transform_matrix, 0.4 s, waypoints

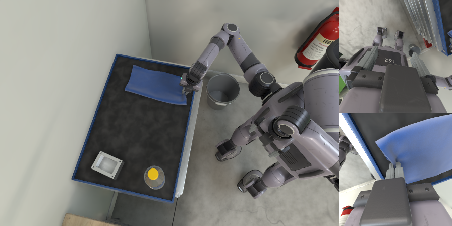R 294 -465 16, 15 -14 -98, 62 -75 20, 6. L 273 -54 293, 0 0 -100, 0 -100 0, 94. Camera 655 -55 1070, -20 -31 -93, -84 54 0
right matrix: 0.767 0.624 0.148 0.294 0.641 -0.755 -0.140 -0.465 0.024 0.202 -0.979 0.016; gripper: 0.006
left matrix: 1.000 0.000 0.000 0.273 0.000 -1.000 -0.002 -0.054 0.000 0.002 -1.000 0.293; gripper: 0.094

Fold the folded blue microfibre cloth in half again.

right matrix: 0.768 0.635 0.085 0.293 0.640 -0.762 -0.099 -0.465 0.002 0.130 -0.992 0.037; gripper: 0.000
left matrix: 1.000 0.000 0.000 0.274 0.000 -1.000 -0.001 -0.055 0.000 0.001 -1.000 0.293
